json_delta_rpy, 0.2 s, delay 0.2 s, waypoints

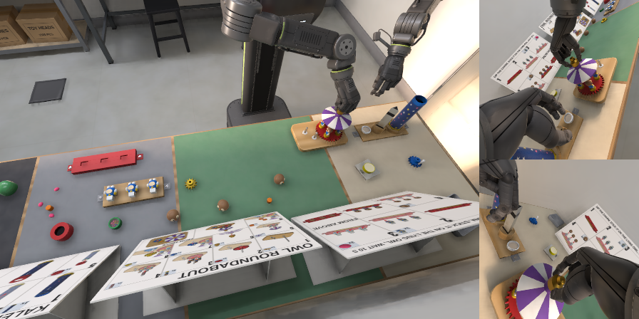R 544 53 143, 1 -1 -100, 94 35 1, 9, tips 6 24 105, 18 54 105, 6 38 58, -8 34 52, -18 34 47. L 487 209 150, 0 0 -100, -86 51 0, 26, tips 13 -20 105, 20 -58 105, 5 -59 105, -9 -34 55, -18 -34 49. Base. Camera 977 -424 726, -48 14 -87, 24 97 3

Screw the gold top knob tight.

{"right": {"position": {"x": -0.2, "y": -0.1, "z": 1.2}, "rotation": {"roll": -0.2, "pitch": -0.2, "yaw": -0.3}, "grip": 0.13, "thumb": {"thumb_x": 7.2, "thumb_y": -2.4, "thumb_z": 0.0}, "index": {"index_x": -6.0, "index_y": 3.4, "index_z": -0.2}, "middle": {"middle_x": 0.0, "middle_y": 0.0, "middle_z": -0.4}, "ring": {"ring_x": -0.1, "ring_y": 0.0, "ring_z": -0.7}, "little": {"little_x": 0.0, "little_y": 0.2, "little_z": -1.4}}, "left": {"position": {"x": -0.3, "y": -0.3, "z": 0.2}, "rotation": {"roll": 0.2, "pitch": 0.2, "yaw": -0.1}, "grip": 0.33, "thumb": {"thumb_x": -0.7, "thumb_y": 0.4, "thumb_z": 0.0}, "middle": {"middle_x": 0.0, "middle_y": -0.3, "middle_z": 0.0}, "ring": {"ring_x": 0.0, "ring_y": -0.3, "ring_z": -0.7}, "little": {"little_x": 0.8, "little_y": 0.0, "little_z": -1.3}}, "base": {"forward": -0.1, "left": 0.5, "turn_left": 0.0}}
